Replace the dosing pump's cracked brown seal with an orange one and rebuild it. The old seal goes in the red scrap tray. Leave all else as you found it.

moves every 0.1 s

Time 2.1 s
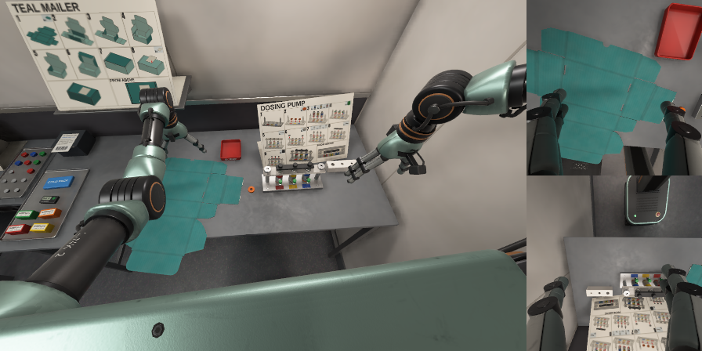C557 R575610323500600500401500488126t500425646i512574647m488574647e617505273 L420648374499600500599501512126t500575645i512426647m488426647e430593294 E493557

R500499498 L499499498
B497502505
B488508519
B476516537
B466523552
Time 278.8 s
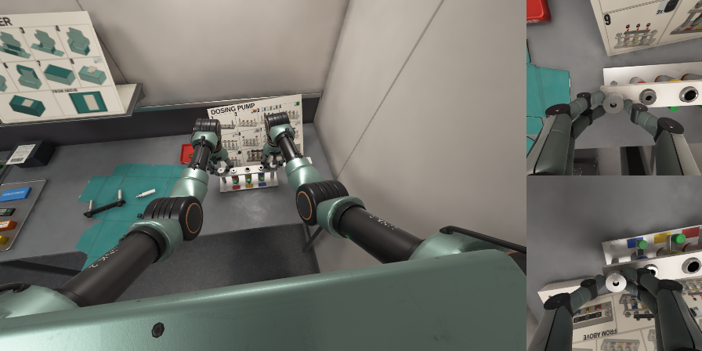C557 R509671374500600500400500500024t500479646i512520647m488522647e532602297 L454671366499600500600501500023t500520646i512478647m488481647e450602287 E493557

R501498498500506500500t500505500i500501500 L501499499500507500500m500505500
R501498498500511500500t500504499i500496499m500494499 L501499498500511500500t500495498i500505499m500503499
R500499499500518500500t500511495i500488496m500487496 L500499499500518500500t500486495i500512497m500509496
R500499499500523500500t500518492i500483494m500481494 L501499499500523500500t500479491i500517495m500515494
R500499499500526500500t500520491i500483494m500481493 L501498499500526500500t500478490i500518494m500516493
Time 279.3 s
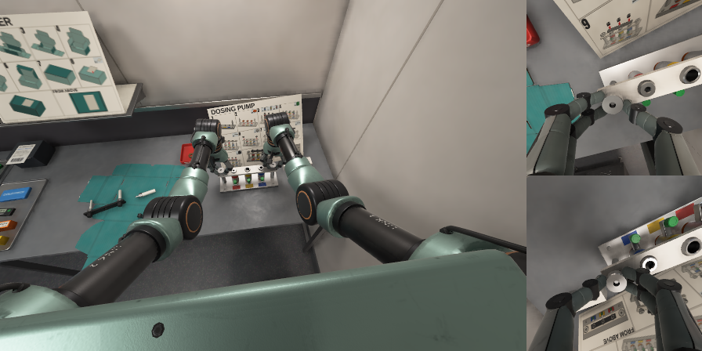C557 R509671374500600500405500530020t500482645i512518646m488520647e532602297 L454671366499600500595501470019t500518645i512479646m488483646e450601287 E493557

R501498499500527500500t500520491 L501498499500527500500
R501498499501526500500 L501498499500527499500t500480491i500518494
R501498499501526500500 L501498499500526499500
R501498499500526500500m500483494 L501498499501526500500
R501498499500527500500 L501498499501527500500
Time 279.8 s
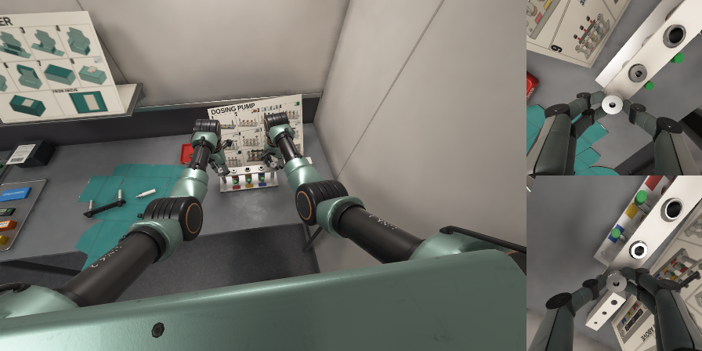C557 R509671374501600500431500573019t500482645i512518646m488520646e532602297 L454671366499600501569501427019t500518645i512479646m488484646e450602287 E493557

R502498499500527500500 L502498499500527500500
R502498499500526500500 L502498499500526500500
R502498498501526500500 L502498499500527500500
R502498498501527500500 L502498499500527500500
R503498498500527500500 L503498498500527499500
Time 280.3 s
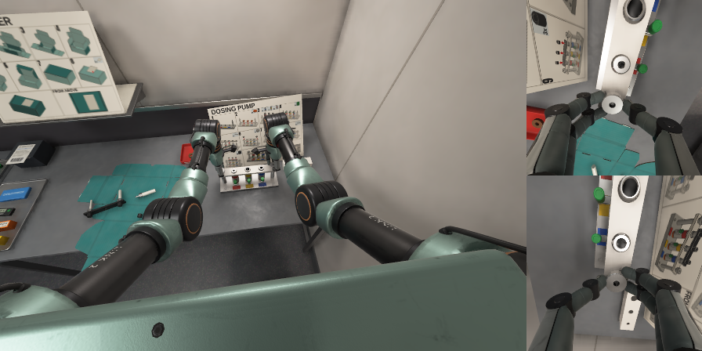C557 R509671374500600500475500597019t500482645i512518646m488520646e532602296 L453671366499600501525501403019t500518645i512479646m488484646e450602286 E493557

R503498498500527500500 L503498498500527499500
R503498498500527500500 L503498498500527500500
R503498498500526500500 L503498498500526500500
R502498498500500500500 L502498498500500500500
hold
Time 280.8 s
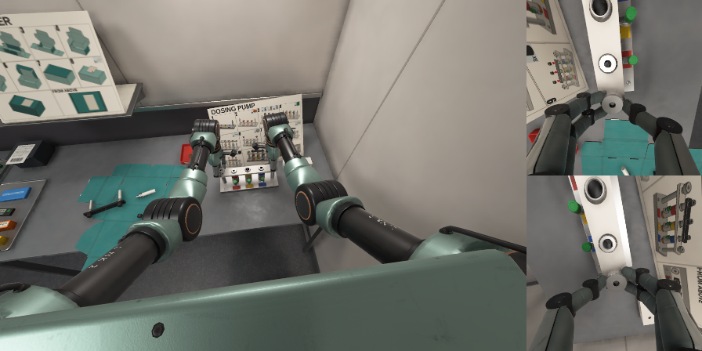C557 R509671373501600500501500600019t500482645i512518646m488520646e532602297 L453671366500600501500501400019t500518645i512479646m488484646e450602286 E493557

hold
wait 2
R503498498500500500500
R504498497500503501500t500527486i500478491m500477491 L503498498500504500500t500473486i500524491m500520491
R504498497500507501500t500528485i500477490m500476490 L504498498500508500500t500471485i500525490m500522491
R505497498500512500500t500528485i500476490m500475490 L504498498500512500500t500471484m500522490
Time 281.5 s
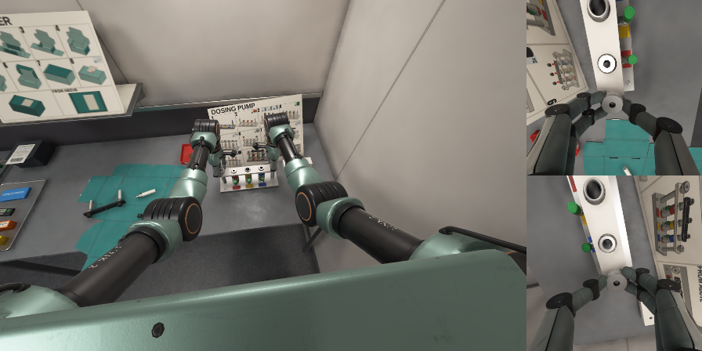C557 R509671373499600500508500600019t500483645i512518646m488520646e532602296 L453671366500600501492501400018t500518645i512480646m488485646e450602286 E493557

R505497498500515500500 L504498498500515500500
R504497498500516500500 L504498498500516500500
R504497498500516500500 L504497498500516500500
R504497497499515500500 L504497498500516500500
R504497497499514500500 L504498497500515500500
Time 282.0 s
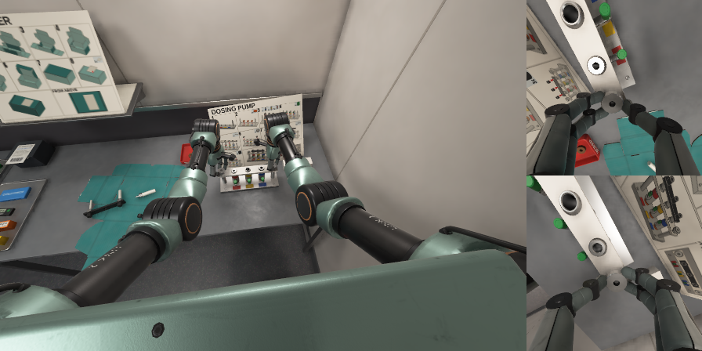C557 R509671373499600500535500594019t500483645i512517646m488520647e533602296 L453671366500600501465501406017t500517645i512479646m488487645e450602286 E493557

R504497497500511500500 L505498497500511500500i500527489m500519491
R504497497500507500500 L506497496500507499500
R505498496500504500500 Lt500472485m500515493
hold
L507497496500501500500
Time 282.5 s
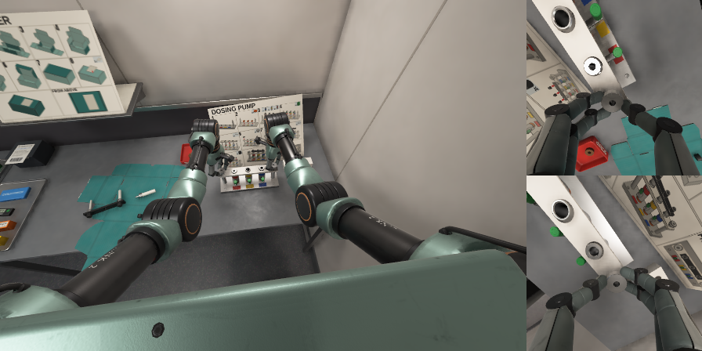C557 R509671373499600500543500590018t500483645i512516646m488521647e533602295 L453671366501600501457501410016t500516644i512479647m488489645e450602285 E493557

hold
R503498497500500500500 L503497497500500500500
Ri500479491m500474489
L503497497i500528487
hold
Rt500525488i500482492m500477491 Lt500476488i500525490m500512495
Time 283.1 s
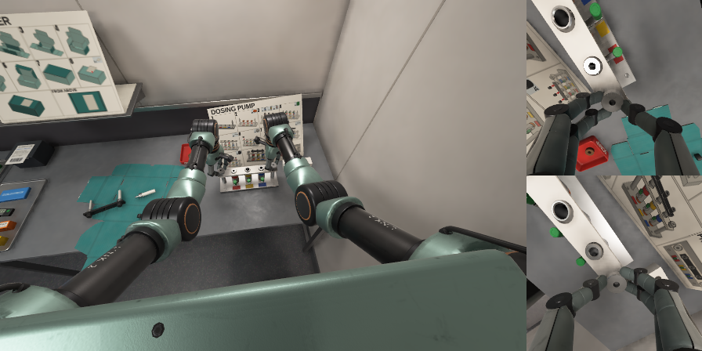C557 R508671374499600501544500590018t500483645i512515646m488521647e532602296 L452671366501600501457501410015t500516644i512478646m488489644e450602286 E493557

R505498496500495500500t500511496i500492497m500490497 L506498497500496500500t500490496i500511497m500505498
R506498496499490500500t500499500i500501500m500501500 L508498496500490500500t500501500i500500501m500499500
R506498497499487499500t500498500i500502500m500502500 L508498496499487500500t500502500i500498500m500498500
R506499497500486500500t500497500i500502500m500503500 L508498497499487500500t500502500i500497500m500498500
R505499497500490500500t500497500i500502500m500504500 L507498497500491500500t500503500i500496500m500497500
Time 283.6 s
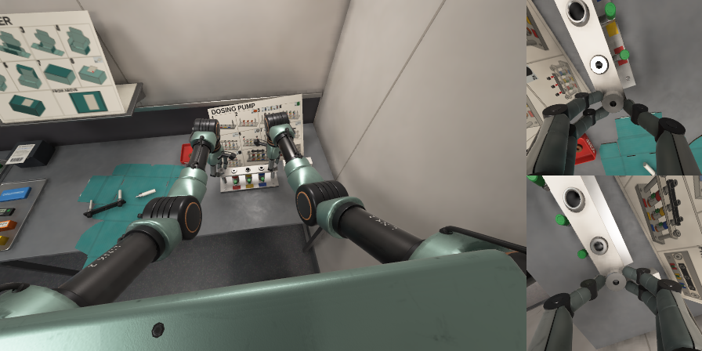C557 R510670374499600500526500597025t500479645i512520647m488523647e533602297 L453671366500600501474501403023t500521645i512476647m488486645e450601287 E493557

R503500498500495500500t500496500i500505500m500502500 L506498497500495500500t500504500i500496500m500492500
Ri500505499 Lt500504500i500499500m500490501
R501499498 Li500502500m500490501
Rt500499500i500501500m500499500 Lm500494501
Rt500499500 Lm500499500
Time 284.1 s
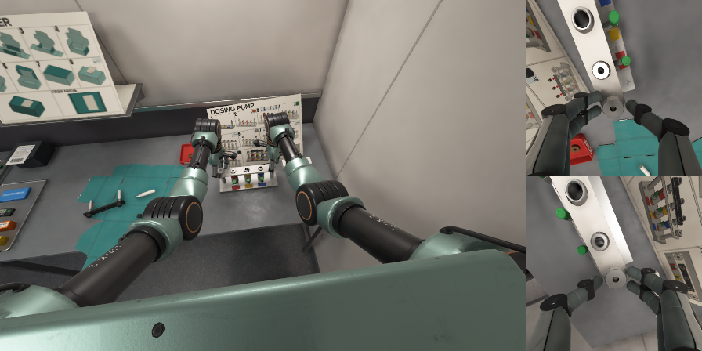C557 R509671374499600500524500597032t500475645i512525646m488525647e532602297 L453671366500600501477501403033t500525645i512476647m488474647e450601287 E493557

L499499499
Lm500502500
R500498499
R500498499
hold
hold
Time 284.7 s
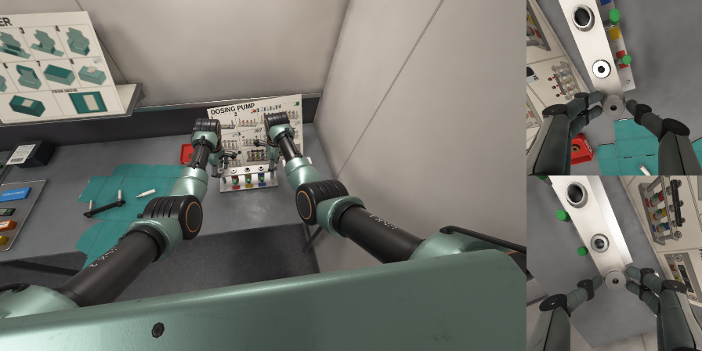C557 R509671374500600500524500597032t500475645i512524647m488524647e532602297 L453671366500600501477501403032t500525645i512476647m488476646e450601287 E493557

R499499498t500505500i500495500m500494500 Lt500496500i500506499m500505500
R499499498500501500500 L500498498500501500500
R500499498500502500500t500505500i500495500m500494500 L500498498500502500500i500506500m500505500
R501499498500502500500t500505500i500495500 L500498498500502500500t500496500i500504500m500505500
R501500498500502500500t500501500i500499500m500498499 L500498497500503500500t500499500i500499500m500501500
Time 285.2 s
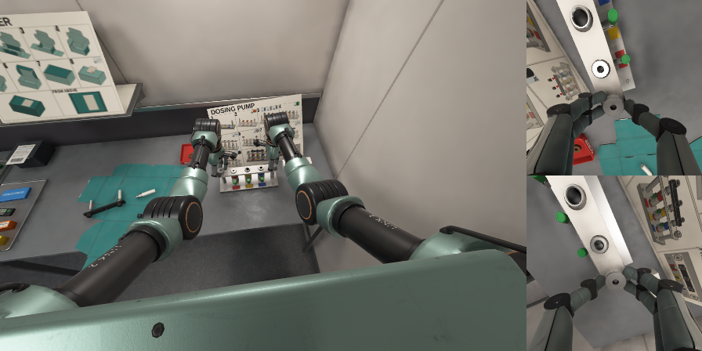C557 R509671374500600500526500597023t500479646i512520647m488520647e532602297 L453671366500600500475500403024t500522645i512481647m488480647e450601287 E493557

R501500497500504500500t500512496i500490497m500489496 L500499497500504500500t500489496i500508497m500509497
R501500497500508500500t500524488i500481492m500479491 L500499498500508500500t500478489i500518492m500519492
R501500498500512500500t500532482i500474488m500473488 L500498499500512500500t500473486i500524489m500524489
R501499498500514500500t500530483 L501498499501514500500t500477489i500520492m500521492
R501498498500516500500t500530483m500473488 L501498499501516500500t500474487i500522491m500522491
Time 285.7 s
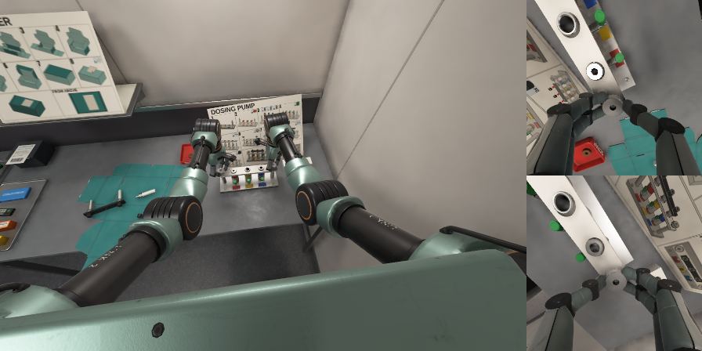C557 R509671374499600500541500591019t500482645i512518646m488518646e532602297 L453671366500600501459501409019t500519644i512483646m488482646e450602287 E493557

R501498499500516500500 L501498499500516500500t500472485i500524490m500524489
R501498499500515500500 L500498499500515500500i500523490
R501497498500513500500 L500498499500513500500
R501497498500511500500 L500498499500510500500
L500498499500507500500
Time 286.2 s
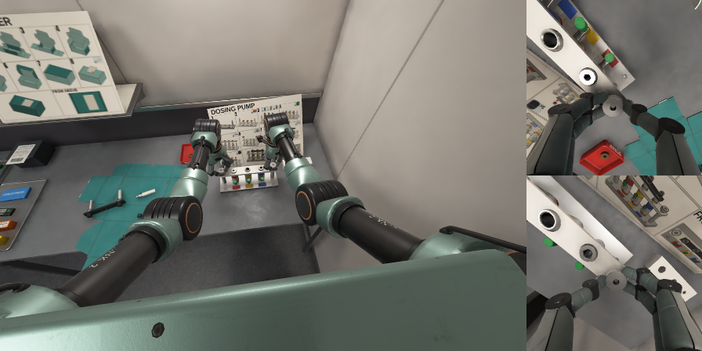C557 R509671374500600500562500579018t500482644i512519646m488518646e532602297 L453671366500600500439501421019t500519644i512484645m488482646e450602287 E493557

hold
hold
hold
R501498498t500516493i500486495m500486495 L500499499t500485494i500511496m500513496
R501499498t500501500i500499500m500499500 Lt500499500i500499500m500501500
R501498498t500499500i500501500m500501500 L500499500t500501500i500498500m500499500
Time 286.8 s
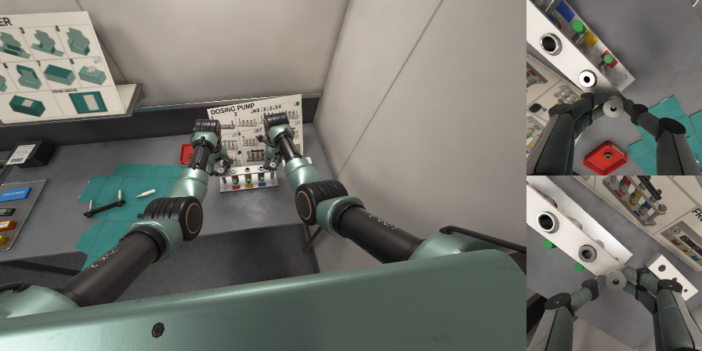C557 R509671374500600501563500578022t500481645i512520647m488519647e532602297 L453671366501600501437501422021t500521645i512484646m488480646e450602287 E493557

R501495499t500498500i500503500m500502500 L500497500t500502500i500497500m500497500
R500485499t500497499i500503499m500503499 L499486499t500503500i500496500m500496500
R501474499t500494500i500505500m500507500 L498475496500499500500t500504500i500493501m500495500
R509472493500497500500t500494500i500504500 L491473484500494500500t500505500i500493501
R519477487500492500500 L482478471500489500500t500503501i500494501m500497500
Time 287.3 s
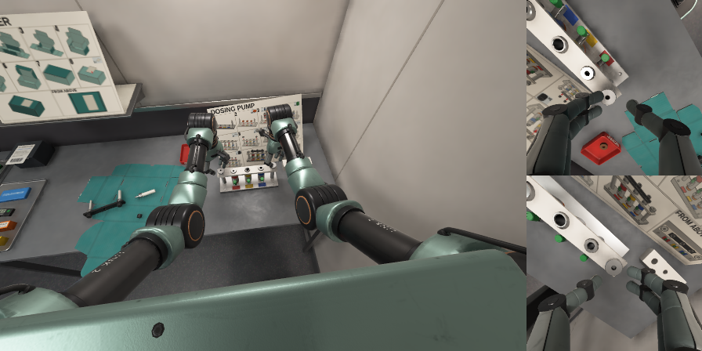C557 R512661372499600500561500580034t500474645i512526646m488525647e532604294 L451661362501600501441501419034t500526645i512477646m488475646e451605283 E493557

R529488481500488500500 L474487459500485500500
R536497478500485500500 L468495452499482500500
R537502477499484500500 L468500449499481500500
R535501478499484500500 L468501451499480500500i500499500
R536500479500484499500 L465500456499481500500t500501500
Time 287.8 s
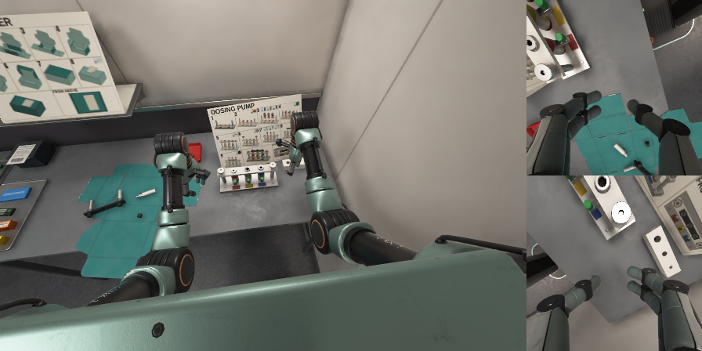C557 R530660362499600500536500593036t500473645i512526646m488526647e541615284 L434659338501600501472502404036t500527646i512474647m488474646e444620263 E493557

R537499480500484499500 L460499461499481500500
R535499481500485500500 L453500462499481500500
R530500482499486500500 L451500462499481500500
R524500485499489500500 L462501460499484500500
R518500489500492500500 L478501461500487500500
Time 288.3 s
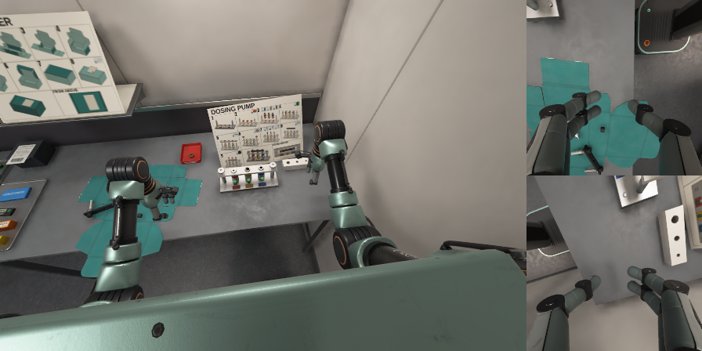C557 R547660353499600500511500599036t500473645i512526646m488526647e556621276 L412660317500600501504501400037t500528646i512474647m488474646e420625243 E493557

R514499492500494500500 L495501467500490500500
R511499493500495500500 L506500475500493500500
R507499496 L508500486
hold
hold
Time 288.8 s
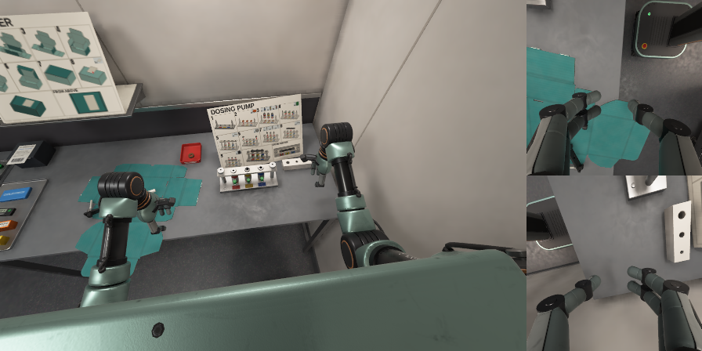C557 R550660351499600500505500600036t500473645i512526646m488526647e560622274 L413660309500600501513501401037t500528646i512474647m488474646e415625232 E493557

hold
hold
hold
R502499498
hold
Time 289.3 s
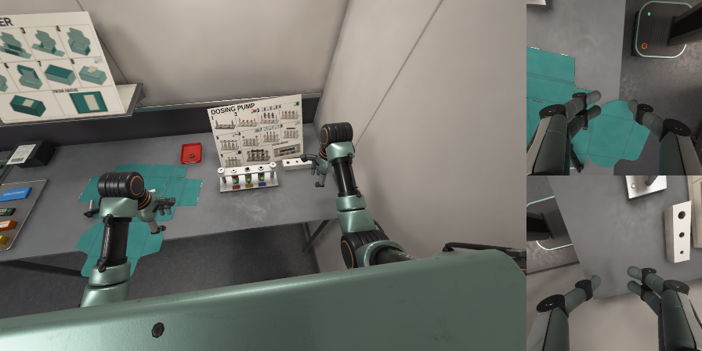C557 R550660351499600500506500600036t500473645i512526646m488526647e560622274 L413660309500600501512501401037t500528646i512474647m488474646e415625232 E493557

hold
hold
B501502501
B503507505
B505516509
R498499500 B507524514
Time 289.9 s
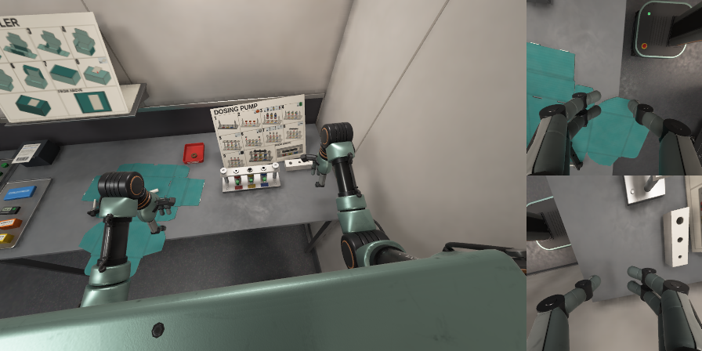C557 R550660351499600500506500600036t500473645i512526646m488526647e558622274 L412660309500600501512501401037t500528646i512474647m488474646e413625233 E493557

B510532519
R495498499 B512539523
B514546528
B515551531
B517556533
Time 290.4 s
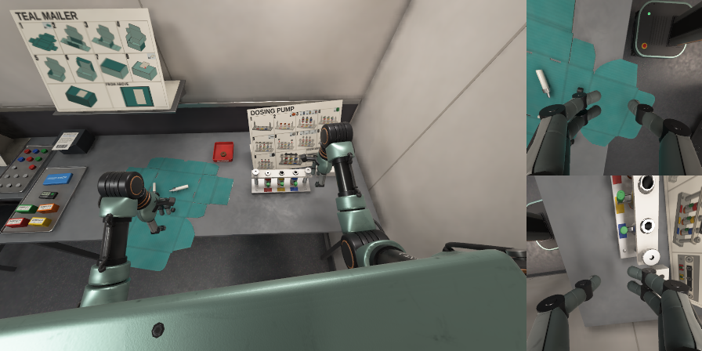C557 R550660351499600500506500600036t500473645i512526646m488526647e560622274 L413660309500600501512501401037t500528646i512474647m488474646e415625232 E493557

B518561536
B519564539
B519566540
B520568541
B519566540
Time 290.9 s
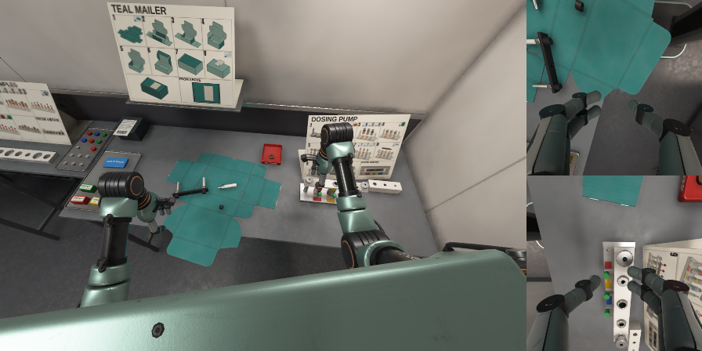C557 R551660351499600500506500600036t500473645i512526646m488526647e561622273 L413660308500600501512501401037t500528646i512474647m488474646e416625232 E493557

B519567540
B519564538
B518560536
B517557535
B515552531
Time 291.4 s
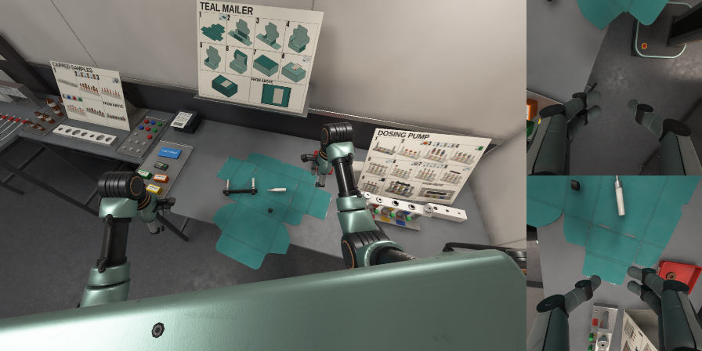C557 R551660351499600500506500600036t500473645i512526646m488526647e557622275 L413660308500600501512501401037t500528646i512474647m488474646e412625231 E493557

B513545527
B512539524
B510531519
B508525515
B505516510
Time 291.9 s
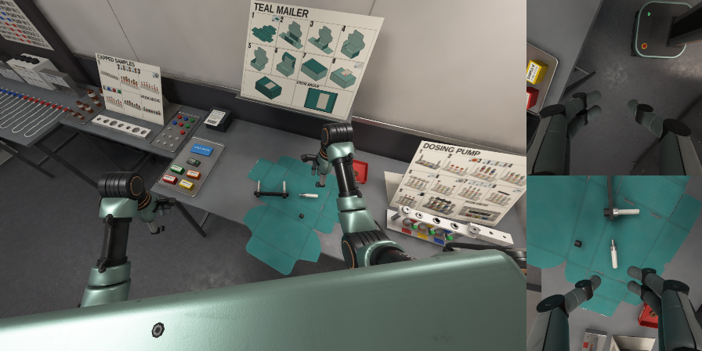C557 R551660351500600500506500600036t500473645i512526646m488526647e561622274 L414660308500600501512501401037t500528646i512474647m488474646e416625232 E493557

B503509505
hold
hold
hold
hold
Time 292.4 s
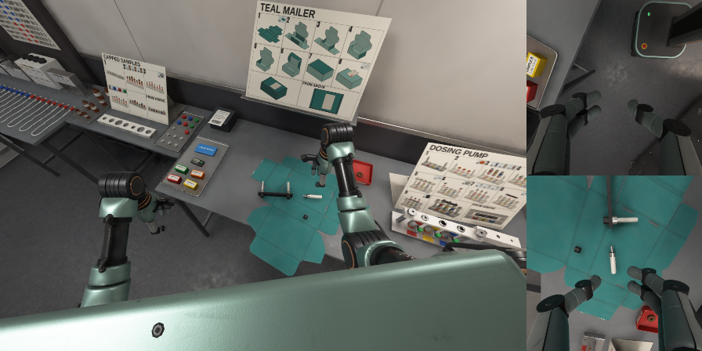C557 R550660351499600500506500600036t500473645i512526646m488526647e560622274 L413660309500600501512501401037t500528646i512474647m488474646e415625232 E493557

hold
R499501499
R499511498
R500525497500499501500
R499542495
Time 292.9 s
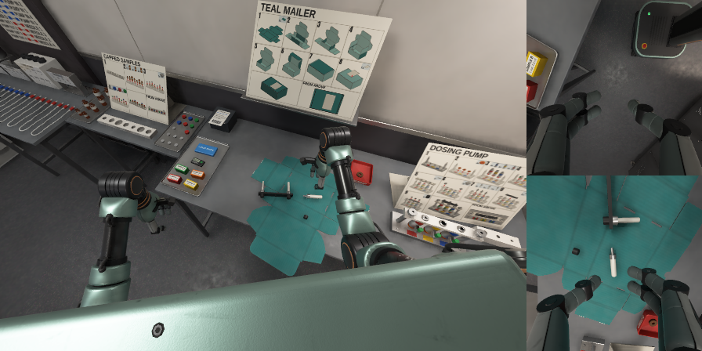C557 R550666350499600500505500600036t500473645i512526646m488526647e561623272 L413660309500600501512501401037t500528646i512474647m488474646e416625232 E493557

R498553494500499502500
R497552495
R499544496501499501500
R500529498
R500516499
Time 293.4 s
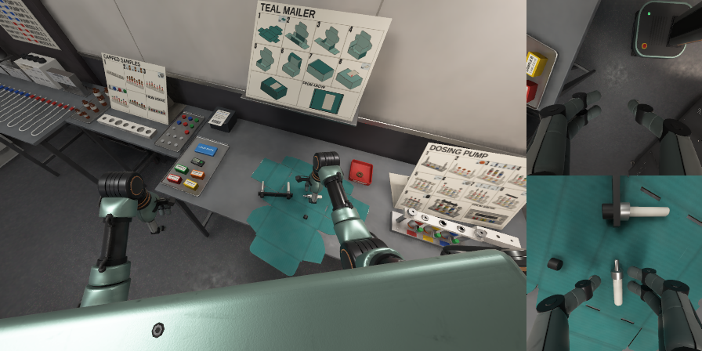C557 R549690348497600499503501600036t500473645i512526646m488526647e559624269 L413660309500600501512501401037t500528646i512474647m488474646e415625232 E493557

R500507500
R500502501
hold
hold
hold
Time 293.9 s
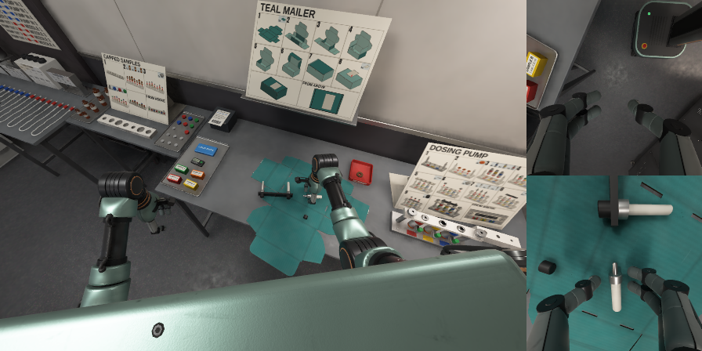C557 R549693349497600500503500600036t500473645i512526646m488526647e559624270 L413660309500600501512501401037t500528646i512474647m488474646e415625232 E493557

R500502500
R499505501500500501500
R499504501
R500502500
R500500499
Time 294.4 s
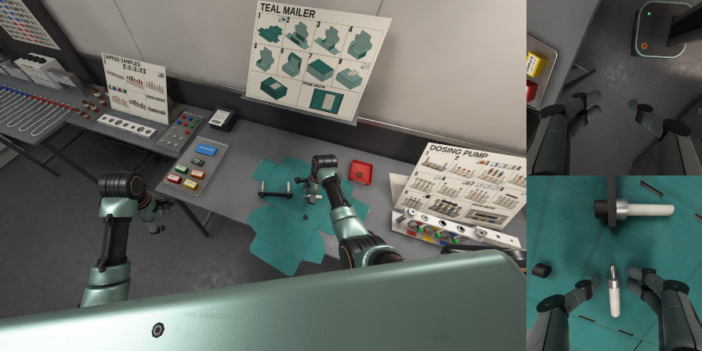C557 R549695350496600500503500600036t500473645i512526646m488526647e559623271 L413660309500600501512501401037t500528646i512474647m488474646e415625232 E493557

hold
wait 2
R501499498t500503501i500496500m500496500
R501499497t500504500i500495500m500495500
Rt500504500m500495500
R501499499t500505500i500495500m500495500
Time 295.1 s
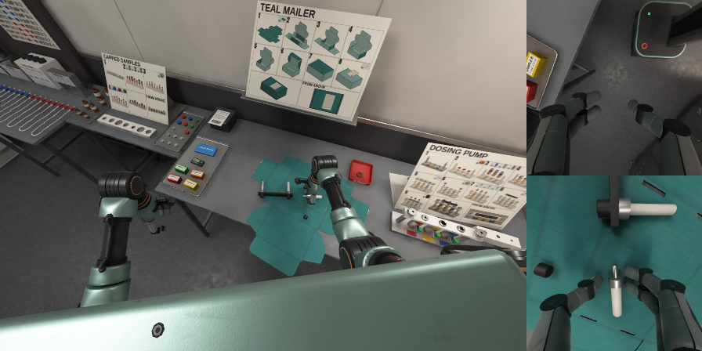C557 R549695349496600500503500600029t500476645i512522646m488522647e559624270 L413660309500600501512501401037t500528646i512474647m488474646e415625232 E493557

Ri500495500m500495500
Rt500504500i500495500m500495500
Rt500505500i500495500m500495500
Rt500505500i500495500m500495500
Rt500505500i500495500m500495500
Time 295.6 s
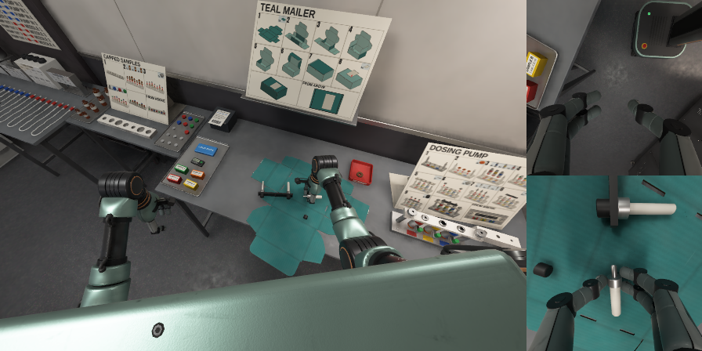C557 R549695349496600500503500600016t500482646i512515647m488516647e559624270 L413660309500600501512501401037t500528646i512474647m488474646e415625232 E493557

Rt500499500i500495500m500499500
Rt500504499i500498499m500497499
Rt500510496i500495497m500492497
Rt500514494i500493496m500490496
Rt500511495i500493497m500491496
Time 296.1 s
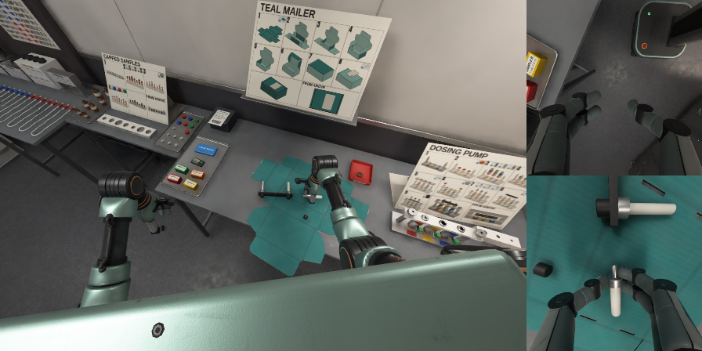C557 R549695349496600500503500600012t500485645i512513646m488515647e559624270 L413660309500600501512501401037t500528646i512474647m488474646e415625232 E493557

R500499498m500490496
R500497498t500510496m500489496
R500494499
R500490499t500511496i500493498
R500487499m500488496
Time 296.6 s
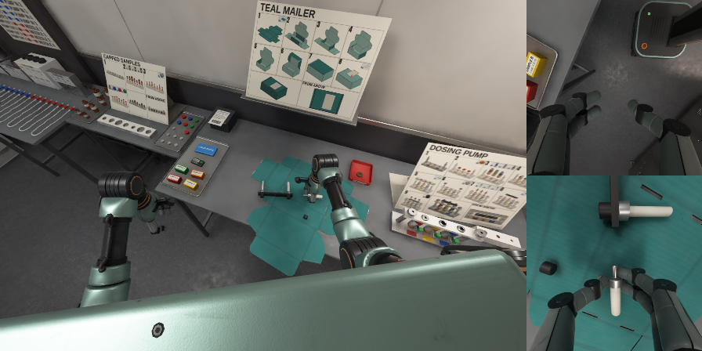C557 R549692349496600500503500600012t500485645i512512646m488515647e559624270 L413660309500600501512501401037t500528646i512474647m488474646e415625232 E493557

R501484499
R501484499t500513495i500492497m500487495
R501486499t500514494i500491497m500486495
R501492499
R501496499
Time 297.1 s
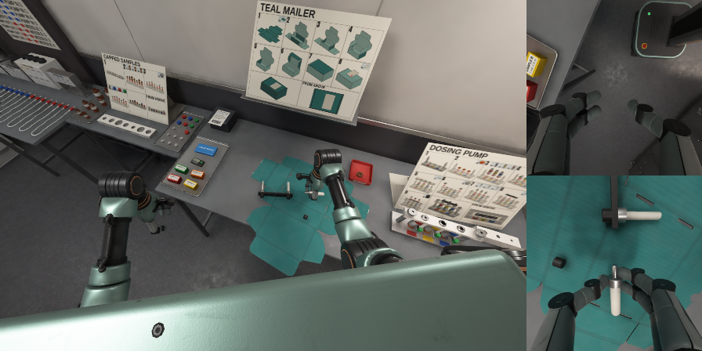C557 R549686349496600500503500600011t500485645i512512646m488514647e560624269 L413660309500600501512501401037t500528646i512474647m488474646e415625232 E493557

R500498499i500492497
hold
hold
R507493497
R515486494500500498500
R522479490499495492500
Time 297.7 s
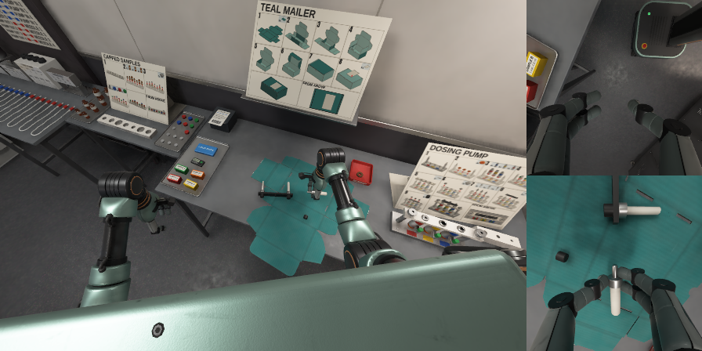C557 R552683348497600500503500600011t500485645i512512646m488514647e562624268 L413660309500600501512501401037t500528646i512474647m488474646e415625232 E493557

R528473487498488485500
R531471486497483480500
R532472486495480476500
R531477487492479475500
R531482487490479476500
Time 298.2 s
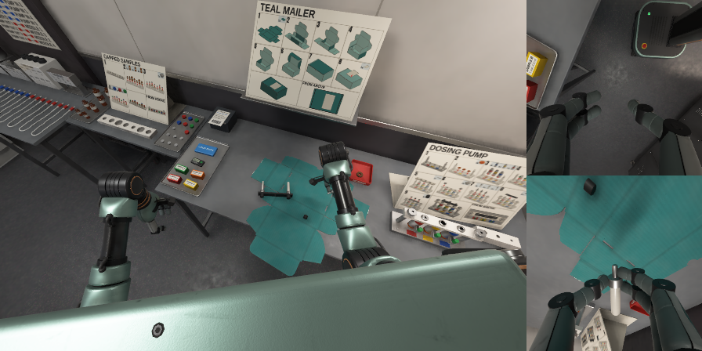C557 R569669341534594497474512596011t500485645i512512646m488514647e560626264 L413660309500600501512501401037t500528646i512474647m488474646e415625233 E493557

R530485488489479477500
R529487489488478477500
R528489490486478478500
R526491490485479479500
R526492490484479480500
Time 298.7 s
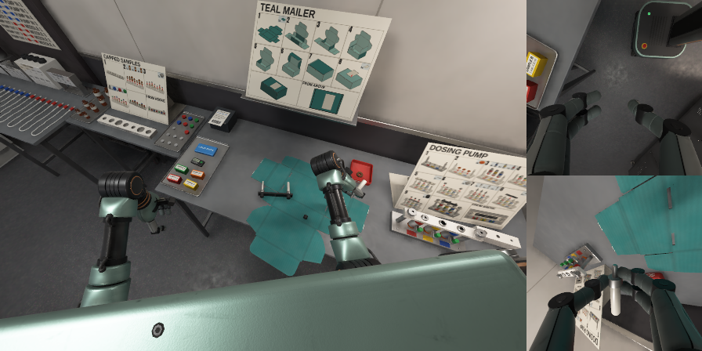C557 R586663336569572499451548573011t500485645i512512646m488514647e555627257 L413660309500600501512501401037t500528646i512474647m488474646e415625233 E493557

R526493489483479480500
R526493489483480480500
R525493489482480481500m500486493
R525494489481481481500
R524494490480481481500
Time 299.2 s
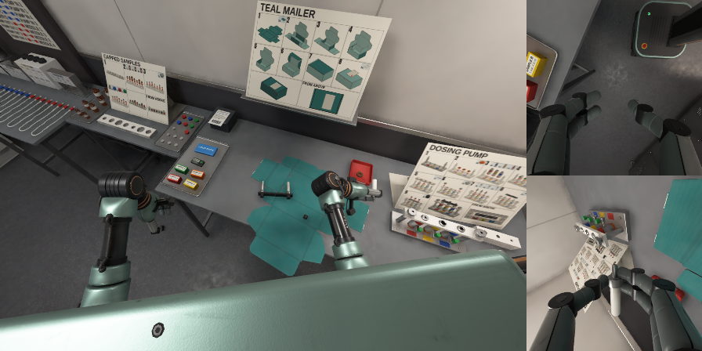C557 R599659331588547508453581536011t500485645i512512646m488514647e558628246 L413660309500600501512501401037t500528646i512474647m488474646e415625233 E493557

R523494491480482482500
R523494491480482482500
R523494492480483482500
R523494492479483482500
R523495492479483481500
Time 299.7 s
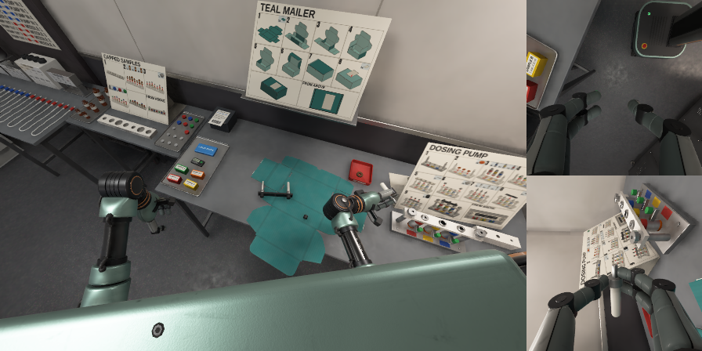C557 R613655327594520528484597483011t500485645i512512646m488514646e568627233 L413660309500600501512501401037t500528646i512474647m488474646e415625233 E493557

R524496491479484481500
R526496489479485482500
R527496489479485482500
R526496488478485481500
R526496488479485481500
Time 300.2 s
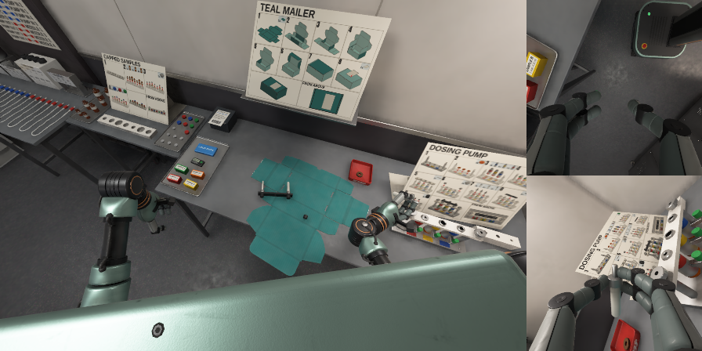C557 R625653323587505549524583450011t500485645i512512646m488514646e587619220 L413660309500600501512501401037t500528646i512474647m488474646e415625233 E493557

R526496488479485481500
R527496488480485481500
R529496488480485480500
R531497488480486480500
R533498487480486479500
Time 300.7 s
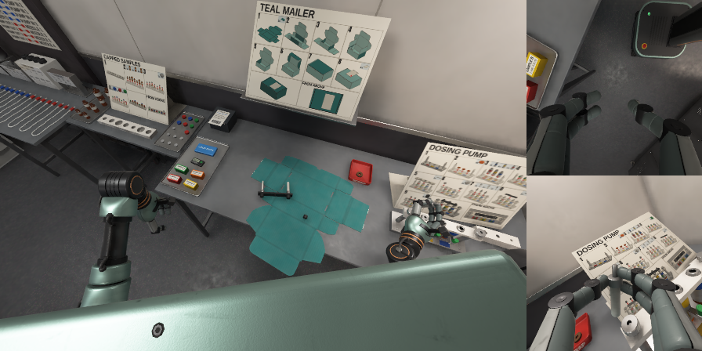C557 R642651317568499573568538437011t500485645i512512646m488514646e610600214 L413660309500600501512501401037t500528646i512474647m488474646e415625233 E493557

R534499486480486479500
R535499485483487482500
R534499486487489486500
R530503487492494491500
R522508489
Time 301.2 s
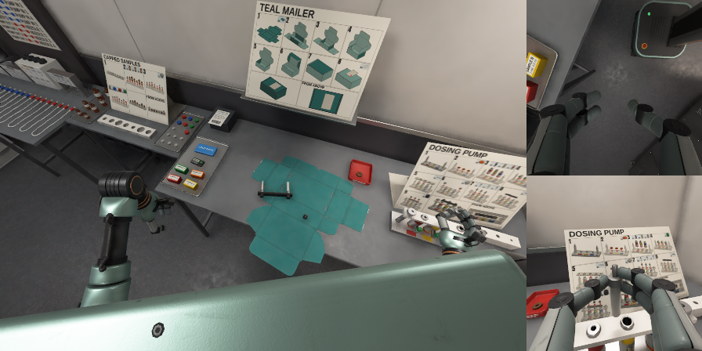C557 R660652310551504586586498449011t500485645i512512646m488514646e624582219 L413660309500600501512501401037t500528646i512474647m488474646e415625233 E493557

R512509493
R504506497
R499504499
R498502500500500500500
hold
